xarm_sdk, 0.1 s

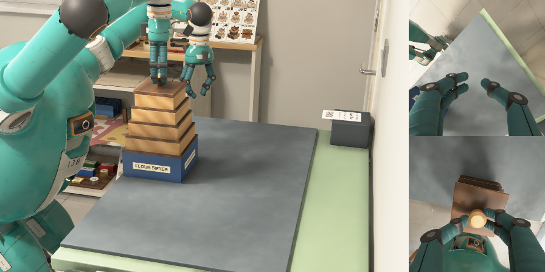R 373 7 265, 0 -1 -100, 24 -97 1, 24, tips 0 -22 145, 12 20 146, -12 19 146. L 394 307 133, 0 0 -100, 72 70 0, 21, tips 0 16 146, 12 -23 146, -12 -22 146. Base. Camera 832 -1354 688, -23 90 -38, 97 25 1
right.set_servo_cartesian([372.7, 7.2, 265.4, 179.4, 0.1, 13.9])
right.set_gripper_position(164)
right.move_thumb(0.0, -21.9, 145.2)
right.move_index(11.5, 19.9, 146.3)
right.move_middle(-11.5, 19.1, 146.2)
left.set_servo_cartesian([394.0, 307.4, 132.5, -179.7, 0.1, 134.1])
left.set_gripper_position(144)
left.move_thumb(0.0, 15.8, 145.8)
left.move_index(11.5, -22.9, 145.7)
left.move_middle(-11.5, -22.4, 146.3)
base.move(0.0, 0.0, 0.0)

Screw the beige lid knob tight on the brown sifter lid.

right.set_servo_cartesian([372.7, 7.2, 266.4, 179.4, 0.1, 19.9])
right.set_gripper_position(185)
right.move_thumb(0.0, -23.9, 145.2)
right.move_index(11.5, 21.9, 146.3)
right.move_middle(-11.5, 21.1, 146.2)
left.set_servo_cartesian([393.8, 307.3, 132.7, -179.7, 0.1, 134.1])
left.set_gripper_position(140)
left.move_thumb(0.0, 15.1, 145.2)
left.move_index(11.5, -22.6, 145.6)
left.move_middle(-11.5, -22.0, 146.2)
